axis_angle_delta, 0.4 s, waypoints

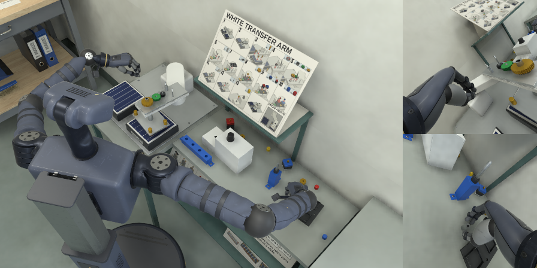R 273 -672 771, 0 1 -100, 99 14 0, 23, tips 15 28 124, 24 66 126, 6 65 125, -10 40 66, -21 39 59. L 652 83 987, 20 -48 -86, -32 79 -52, 0, tips 15 -41 124, 23 -50 125, 7 -50 125, -10 -41 61, -22 -40 55. Base. Camera -496 -497 2101, 61 15 -78, 22 -98 -2

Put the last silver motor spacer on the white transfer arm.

right position: 0.0 0.1 -1.5; rotation: 0.09 -0.35 0.93 0.7; gripper: 1.0; thumb: 0.0 0.6 0.1; index: 0.0 -1.0 0.0; middle: 0.0 -0.7 0.1; ring: 0.0 0.0 -0.1; little: 0.0 0.0 0.0
left position: 0.0 0.0 0.0; rotation: 0.12 0.86 0.50 0.2; thumb: 0.0 -0.4 -0.1; index: -0.1 0.2 -0.1; middle: 0.0 0.2 -0.1; ring: 0.0 0.0 0.1; little: 0.0 0.0 0.0
base: 0.0 0.0 0.1
